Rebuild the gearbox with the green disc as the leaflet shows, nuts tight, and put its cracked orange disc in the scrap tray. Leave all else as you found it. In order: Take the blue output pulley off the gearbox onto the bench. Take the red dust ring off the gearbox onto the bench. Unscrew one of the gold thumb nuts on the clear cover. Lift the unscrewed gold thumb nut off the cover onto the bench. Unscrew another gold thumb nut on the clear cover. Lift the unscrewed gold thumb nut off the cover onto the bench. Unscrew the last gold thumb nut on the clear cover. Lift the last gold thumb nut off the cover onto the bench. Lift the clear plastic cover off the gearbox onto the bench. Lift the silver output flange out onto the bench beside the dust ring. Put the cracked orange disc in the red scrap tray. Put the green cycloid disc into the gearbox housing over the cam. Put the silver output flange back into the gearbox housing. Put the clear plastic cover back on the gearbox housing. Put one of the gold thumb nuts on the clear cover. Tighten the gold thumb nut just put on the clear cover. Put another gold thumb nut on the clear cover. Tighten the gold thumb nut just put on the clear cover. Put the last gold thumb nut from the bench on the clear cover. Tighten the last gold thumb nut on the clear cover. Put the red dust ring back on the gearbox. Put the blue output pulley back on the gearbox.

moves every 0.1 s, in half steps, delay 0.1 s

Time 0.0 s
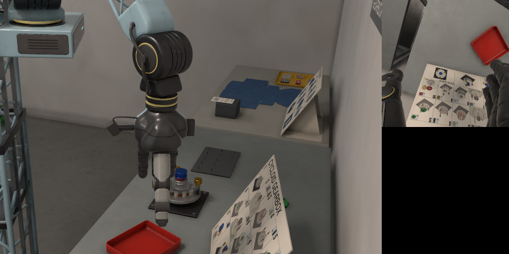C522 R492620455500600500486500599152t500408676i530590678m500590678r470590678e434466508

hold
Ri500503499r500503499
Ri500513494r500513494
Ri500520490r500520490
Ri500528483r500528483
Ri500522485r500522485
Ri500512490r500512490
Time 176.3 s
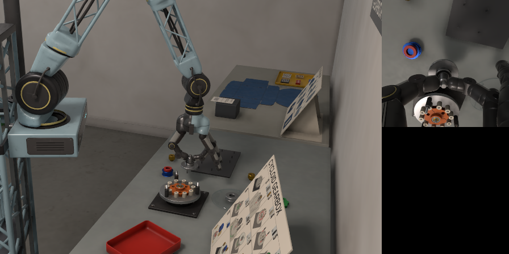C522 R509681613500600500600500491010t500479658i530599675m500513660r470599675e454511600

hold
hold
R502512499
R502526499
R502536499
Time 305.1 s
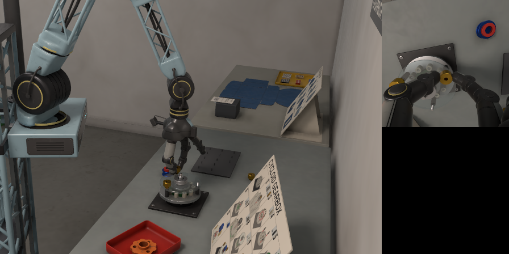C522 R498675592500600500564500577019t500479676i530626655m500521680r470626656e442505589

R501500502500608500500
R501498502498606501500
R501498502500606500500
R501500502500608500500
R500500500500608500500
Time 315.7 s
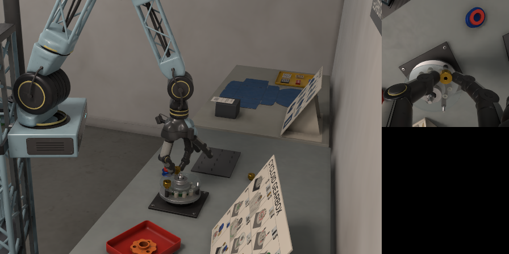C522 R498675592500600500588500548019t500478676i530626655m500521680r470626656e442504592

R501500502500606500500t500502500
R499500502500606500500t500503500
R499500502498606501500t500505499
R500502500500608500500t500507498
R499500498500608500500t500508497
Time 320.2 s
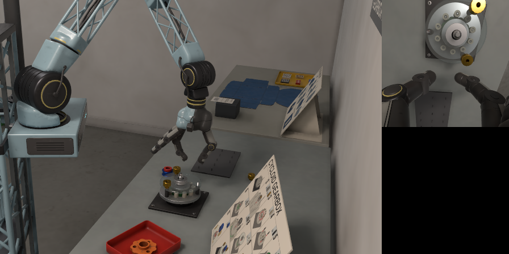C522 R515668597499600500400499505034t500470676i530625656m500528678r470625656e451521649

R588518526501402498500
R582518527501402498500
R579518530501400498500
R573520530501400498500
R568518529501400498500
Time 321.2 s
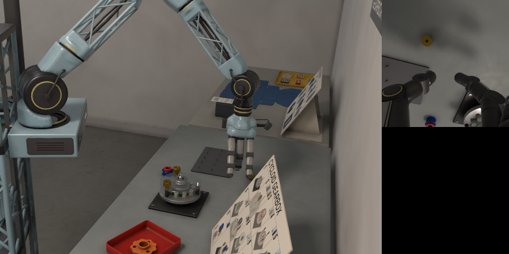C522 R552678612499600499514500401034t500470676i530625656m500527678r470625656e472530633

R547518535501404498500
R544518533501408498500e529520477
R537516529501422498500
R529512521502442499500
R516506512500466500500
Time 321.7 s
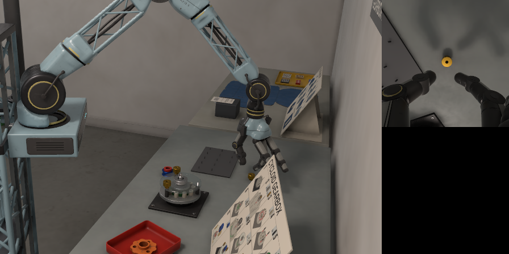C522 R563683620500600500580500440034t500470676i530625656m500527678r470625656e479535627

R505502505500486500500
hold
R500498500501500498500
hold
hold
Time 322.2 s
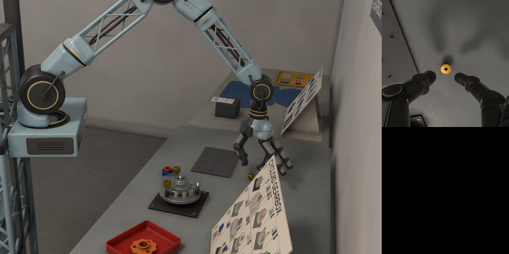C522 R565683621500600500586500449034t500470676i530625656m500527678r470625656e479535626

R500516500
R499532498
R499542498
R501540498
R499534498
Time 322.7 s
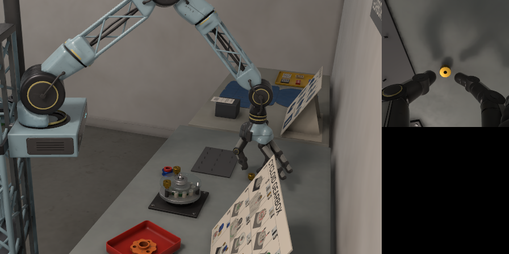C522 R565690621500600500586500449034t500470676i530625656m500527678r470625656e483539627

R499526498
R500514500
hold
hold
hold
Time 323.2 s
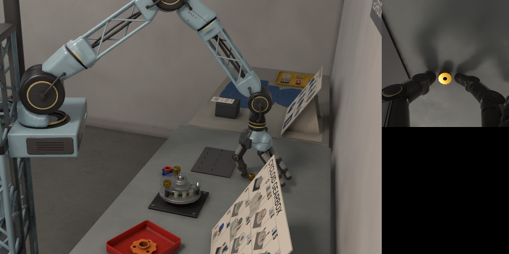C522 R565694621500600500586500449034t500470676i530625656m500527678r470625656e484541627

R498498501t500502500m500498500
R500498500t500506500m500495500
Rm500495500
R499498498t500505500m500495500
Rt500505500m500495500
Rt500506500m500495500
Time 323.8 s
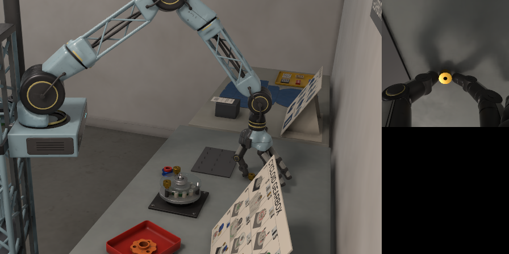C522 R565694621500600500586500449022t500476676i530625656m500522678r470625656e484541627

R500500500t500501499i500499501m500498499
Rt500507497i500496503m500488495r500496503
Rt500514494i500493506m500477490r500493506
Rt500519492i500493506m500471487r500493506
Ri500492506m500473488r500492506
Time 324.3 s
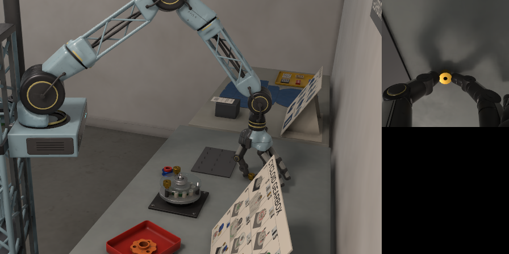C522 R565694621500600500586500449018t500478675i530620661m500519677r470619661e484541627

Ri500492506m500473488r500492506
Ri500492506r500492506
R500496500t500518493i500492505r500492505
R498486499500496500500i500492505r500492505
R495472495500488500500i500492505r500492505
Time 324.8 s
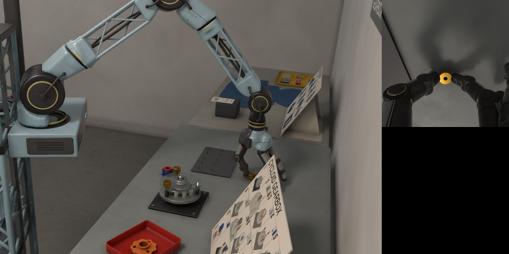C522 R565693621500600500586500450018t500479675i530607670m500519677r470607669e484540626

R486464487500468500500i500492505r500492505
R477464477500444500500i500492504r500492504
R467470470501424502500
R463474463501412502500r500495502
R460476461500406500500i500497501r500496502
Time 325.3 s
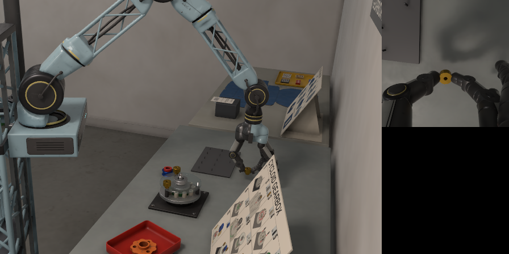C522 R558684614500600500600500506017t500479675i530597675m500519677r470597675e479532616

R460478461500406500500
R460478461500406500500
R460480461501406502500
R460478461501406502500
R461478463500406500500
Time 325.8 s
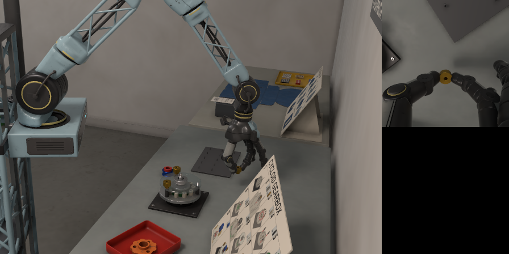C522 R549680605500600500568500573017t500479675i530595676m500519677r470594677e472524598

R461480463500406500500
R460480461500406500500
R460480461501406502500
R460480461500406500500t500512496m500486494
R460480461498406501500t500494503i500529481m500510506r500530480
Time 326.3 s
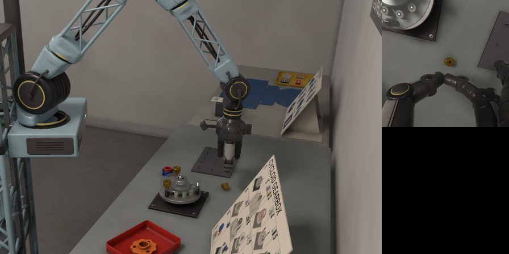C522 R539675596500600500492500600000t500487672i530595676m500505672r470594677e463518583

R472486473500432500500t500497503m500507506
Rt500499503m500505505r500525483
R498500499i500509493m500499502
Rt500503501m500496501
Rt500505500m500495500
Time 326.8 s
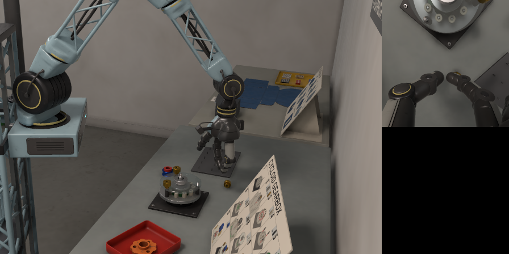C522 R535673592500600500463500593001t500486676i530625657m500510678r470625657e460517577

Rt500505500
R501502502500500500500t500503499m500496498
R505506509t500496499m500502498
R509510516t500486500m500513500
R514514521t500480500m500521500
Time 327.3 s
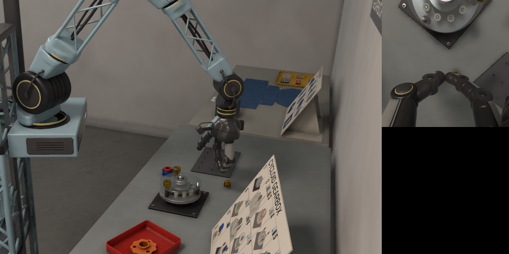C522 R536674594500600500463500593003t500485676i530625657m500511677r470625657e461517578

R514514521m500519501
R514514521t500489500m500512500
R515514523
R514514521
R512514522
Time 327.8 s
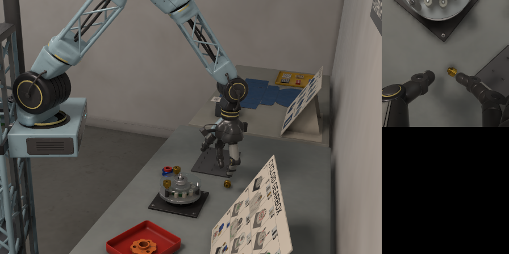C522 R539677600500600500463500593039t500468676i530625657m500530678r470625657e466521580

R512514522
R514516521
R514514521
R512512520
R508508512500500500500
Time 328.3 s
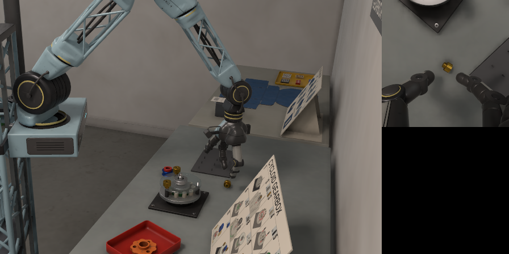C522 R542681605500600500463500593040t500467676i530625657m500530678r470625657e470524583

hold
hold
hold
hold
R499500502500520500500t500503500m500497500
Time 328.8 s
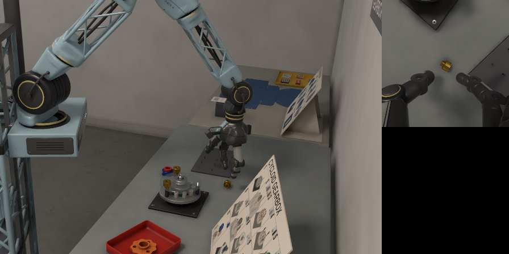C522 R543682605500600500464500593040t500467676i530625657m500530678r470625657e471524583

R499500502500542500500t500506498i500498501m500492498r500498501
R499498502500568500500t500502500i500500499m500499500r500501500
R500500500500586500500t500503499i500501500m500496499r500501500
R500500500500598500500t500500501m500501501
R499500502498600501500
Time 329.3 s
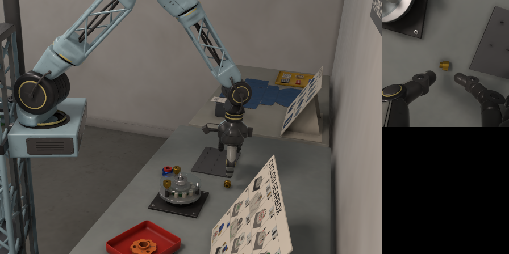C522 R543682606500600500531500595032t500471676i530625656m500526678r470625657e471523592

R498498501498600501500
R498498501500600500500
R498500501500602500500
R498500501500600500500
R499500502500598500500
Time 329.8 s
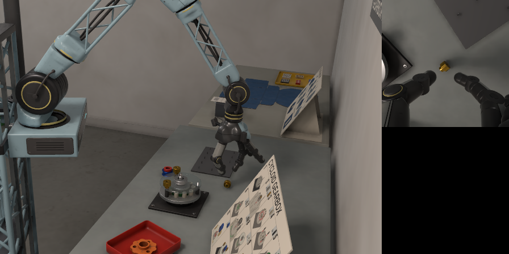C522 R542682606500600500590500544033t500471676i530625657m500527678r470623658e470522604

R500500500500592500500
R500500500500576500500
R501500502500554500500
R498500501500528500500
hold
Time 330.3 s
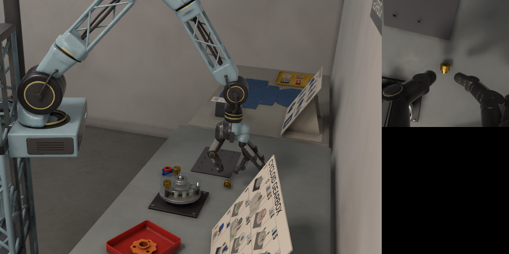C522 R542682606500600500599500486033t500471676i530625657m500527678r470623658e469522612

R500500500
hold
hold
R501506502487500504500t500497500m500503500
R499510504472500506500t500496500m500504500e506518569
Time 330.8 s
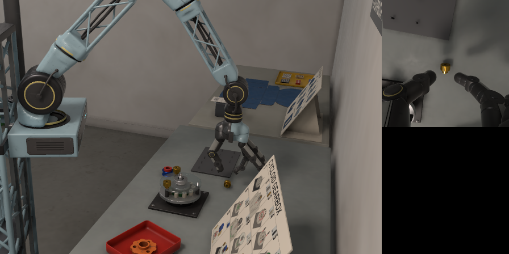C522 R542682606499600498599500486033t500471676i530625657m500527678r470623658e470523614

R501514510462500506500e509524585
R500514506462498504500
R501514504462498504500
R500516508462498504500
R500516508462500504500
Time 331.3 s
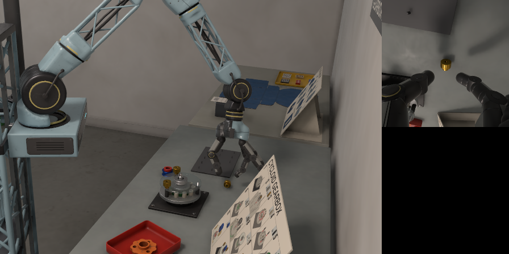C522 R542685607495595468599501487040t500467676i530625657m500531678r470623658e472531636

R500516506462500504500
R499516504462500504500
R500516506464498506500
R501522504474498503500
R502530499
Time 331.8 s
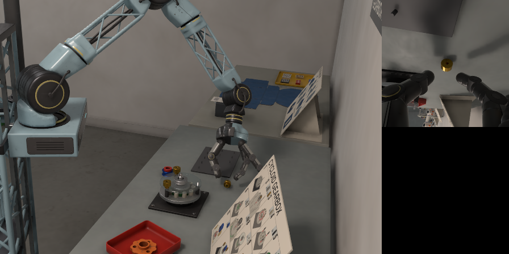C522 R543689608492582443599500487040t500467676i530625657m500531678r470623658e473545658

R499534498
R498532499
R498520501
hold
hold
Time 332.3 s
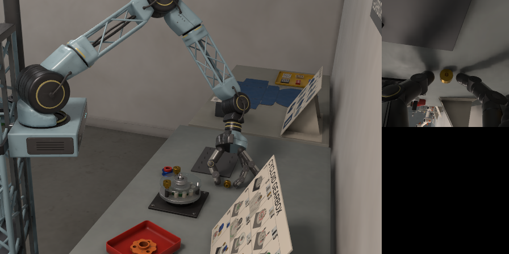C522 R542695608492581441599500487040t500467676i530625657m500531678r470623658e475550661

Rt500506500i500502499m500495502r500504496
Rt500511500m500495501
Rm500494501
R500502500i500501499m500493500r500504496
Rt500504500m500494500
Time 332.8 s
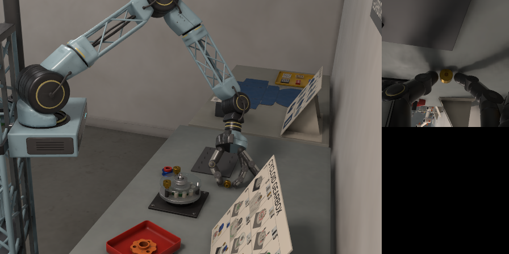C522 R542695608492581441599500487025t500476676i530626656m500525680r470624657e475550661

Rt500504500i500503497m500493500
Rt500505500i500502498m500493499r500504496
Rt500504500
Rm500494499
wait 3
R499496498
R499486498
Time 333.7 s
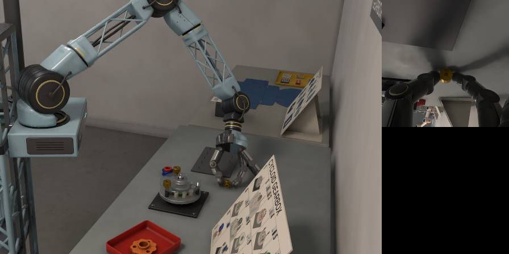C522 R542694608492581441599500487020t500478677i530627655m500522680r470626655e475549661

R500480500m501495499
R500478500504500501500m501495499
R499484498516500500500m501495499
R500492494530502496500
R499496490538502494500
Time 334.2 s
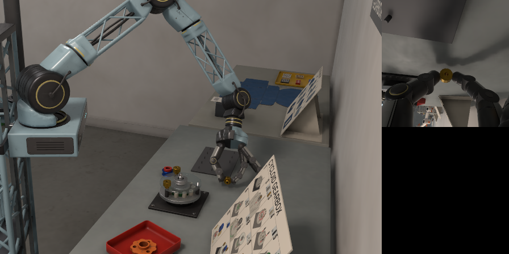C522 R542691608493584447599501487020t500479677i530627655m500522681r470627655e474542653

R500496492540500495500
R498496494542500495500
R500496492542500495500e502454385
R499496490542502495500e501462390
R498496492542502495500e501470392
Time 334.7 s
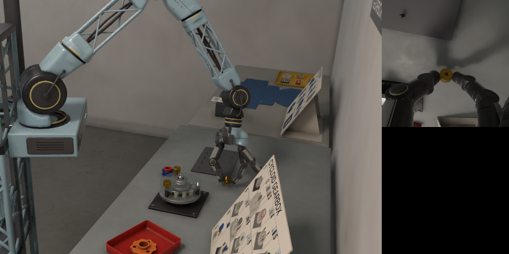C522 R542691607497597478599500487020t500479677i530627655m500522681r470627655e475530627

R500496492542502495500e501476390
R500498492540500493500e501484390
R500498494538500494500e503490389
R500498494538500496500e503496389
R500500492540502495500e505504389
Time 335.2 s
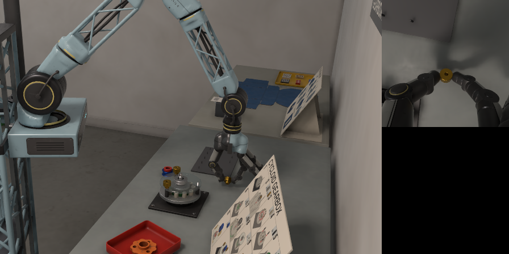C522 R542690606501599513599500487020t500479677i530627655m500522681r470627655e475527602

R497502490540502495500e503510391
R498500492542500495500e504516393
R498500492542500495500e507522396
R502500491542502495500e506530395
R500502492542502495500e507536388
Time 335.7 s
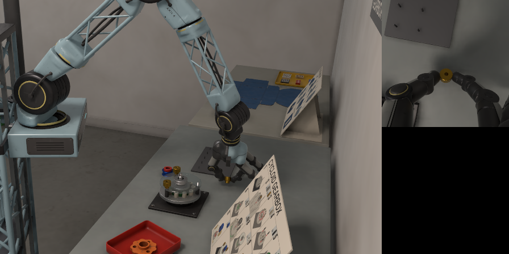C522 R542690605505591541599501487020t500479677i530627655m500522681r470627655e476530578

R500502492544500494500e505546384
R500502494544500494500
R500506494536502494500
R499512496
R498518501
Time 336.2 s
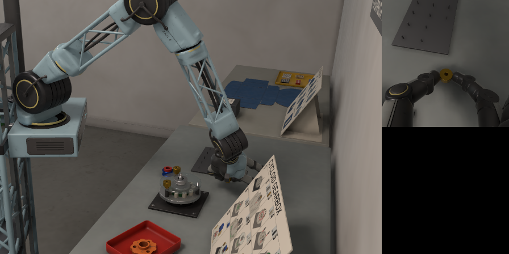C522 R542691604509573568599500487020t500479677i530627655m500522681r470627655e478541556

R501520502502500499500
R500516500502500499500
R499508498
hold
hold
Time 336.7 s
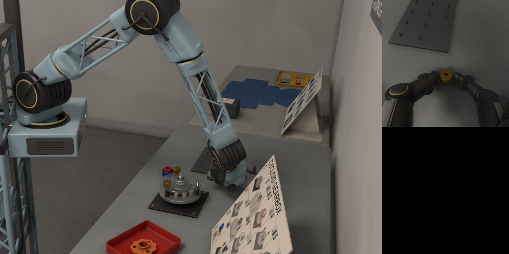C522 R542695604509572569599500487020t500479677i530627655m500522681r470627655e479544554

hold
Rt500502499m500496499r500502498
Rt500501500m500499500r500501499
Rt500499500i500501500m500501500r500501500
hold
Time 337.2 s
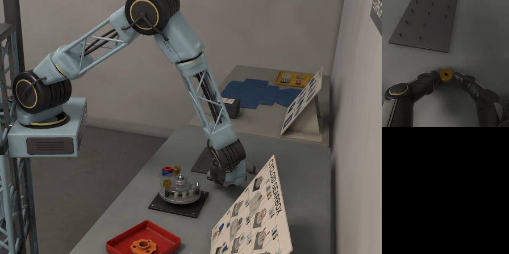C522 R542695604509572569599500487021t500478677i530627655m500523681r470627655e479544554

Rt500499500m500501500
Rt500498500i500503497m500501500r500499501
Rt500496500i500504496m500503500r500498503
Rt500494499i500504497m500505498r500499502
Rt500493499i500502498m500505498
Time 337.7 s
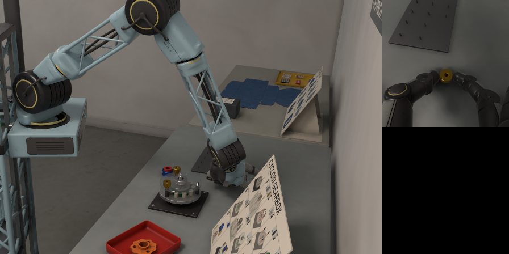C522 R542695604509572569599500487026t500475677i530623658m500525681r470626656e479544554

Rt500492499m500506498
Rt500490499m500507498
Rt500493499m500506499
hold
Rt500498500
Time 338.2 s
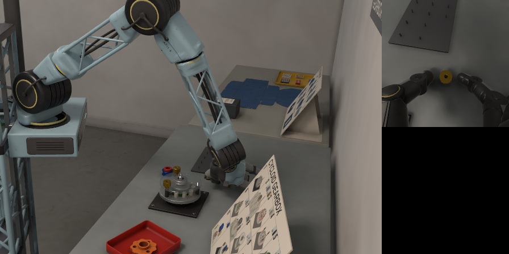C522 R542695604509572569599500487046t500464676i530625656m500534678r470625657e479544554

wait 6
R500498500
R500484500
R500470500
R500462500
R501464502498500501500
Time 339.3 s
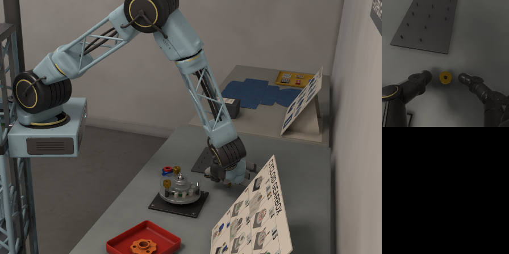C522 R542691604509572569599500487048t500463676i530625656m500534678r470625657e477540555

R501474504486500502500
R502482506472498504500
R500486506464498506500
R502488506462500506500
R501488504462500506500
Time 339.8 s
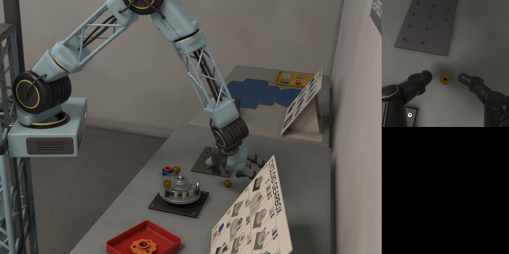C522 R542685605507583555599500487048t500463676i530625656m500535678r470625657e474530572

R500488506462500504500
R500490508462500504500
R500490506460500505500e489478596
R502490506460498507500e490484590
R504490505460498507500e491490588
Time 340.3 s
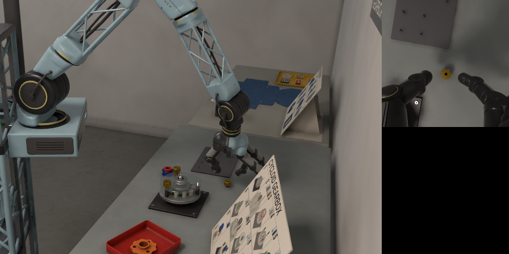C522 R542683606503597523599500486048t500463676i530625656m500535678r470625657e471523595

R502490506462500504500e492494591
R502490508464500504500e491498588
R501494504474500503500e496500561
hold
hold
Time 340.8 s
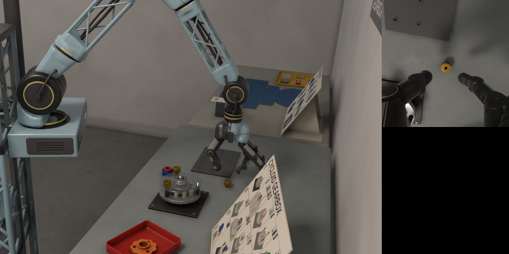C522 R542681606500600501599500486048t500463676i530625656m500535678r470625657e469522611

R499500498
hold
hold
R502518499t500502500m500498500
R502536501t500505500m500495500
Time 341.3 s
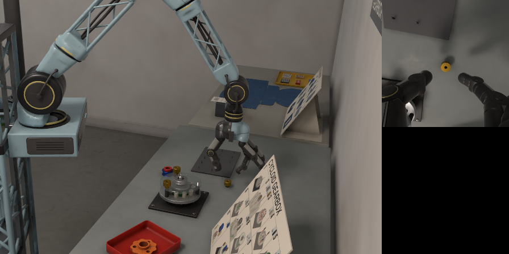C522 R542681606500600500599500486048t500463676i530625656m500534678r470625657e470523611

R503550503
R501548502t500505500m500495500
R500540500t500502499i500499501m500497499r500499501
R499530498t500508498i500495504m500488497r500495504
R500516500t500502500i500499500m500498500r500500501
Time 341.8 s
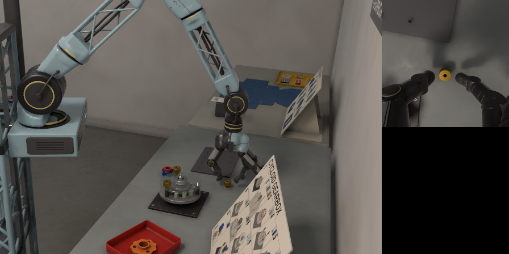C522 R543692607499600500599501486036t500469676i530625657m500528678r470625657e477529611

Rt500506499i500498502m500491498r500498502
Rt500499501i500503498m500504502r500503498
R500500500
hold
Rt500502500m500497500
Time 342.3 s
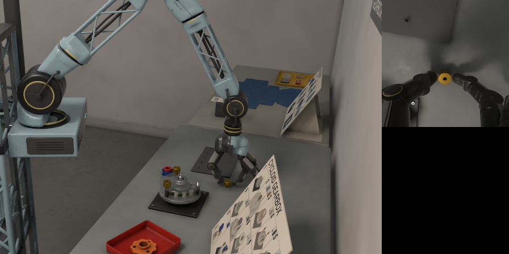C522 R543694607500600500599500486031t500472676i530625657m500526678r470625657e477529611

R499500498t500504500m500495500
Rm500495500
Rt500504500m500495500
Rt500504500m500495500
Rt500502499m500495498
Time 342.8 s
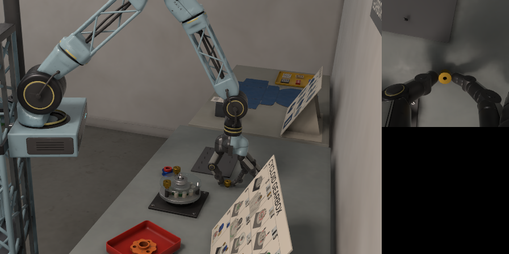C522 R543694606500600500599500486021t500475676i530625657m500520678r470625657e477529611

Rt500509497i500497503m500485494r500497503
Rt500516494i500493506m500475489r500493506
Rt500518493i500491508m500472487r500492507
Rt500519493i500492506r500492506
Ri500492506r500492506
Ri500493505r500492506
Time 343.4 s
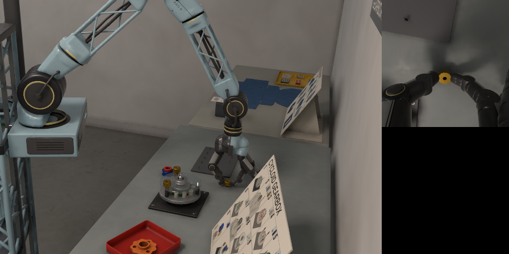C522 R543694606500600500599500486019t500477675i530612668m500519678r470614665e477529611

Ri500497502m500472487r500492505
Rr500492505
hold
Rr500494503
hold
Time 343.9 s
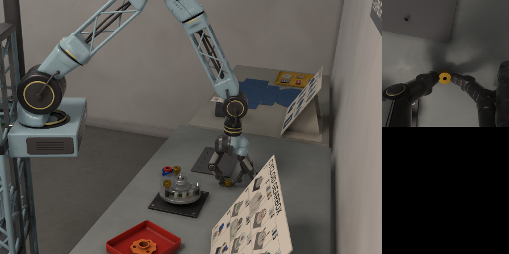C522 R543694606500600500599500486019t500477675i530605672m500519678r470604672e477529611

Ri500502498r500495503
R499490498500498500500r500495503
R497476497500494500500
R491462490500482500500
R482454478500464500500
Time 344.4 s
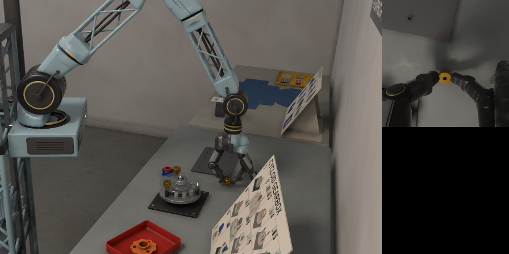C522 R542690606500600500600500492019t500477675i530602674m500519678r470598676e474527610

R475458470500452500500
R474468468500450500500
R473474468500444500500
R470472465501430502500
R465466458501416502500
